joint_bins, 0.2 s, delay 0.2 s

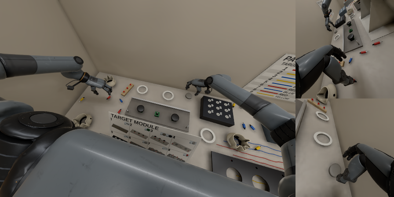R joints 52 48 -65 75 89 -39 -27, 660 -170 77, 0 0 -100, 59 81 0, 64, tips 17 7 124, 27 87 124, 6 88 125, -13 40 67. L joints 37 104 -69 103 145 -46 -90, 410 434 132, 0 0 -100, -36 93 0, 70, tips 17 -4 124, 27 -90 125, 6 -90 125, -13 -40 66. Torso joints 747. Base. Head 17 57. Camera 116 20 688, 52 16 -84, 29 -96 0

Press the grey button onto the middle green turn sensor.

127 123 129 119 132 127 118 177 128 128 128 128 128 128 128 128 128 128 128 128 128 128 128 128 128 128 128 185 128 128 128 128 128 128 128 128 128 128 128 128 128 128 128 128 128 128
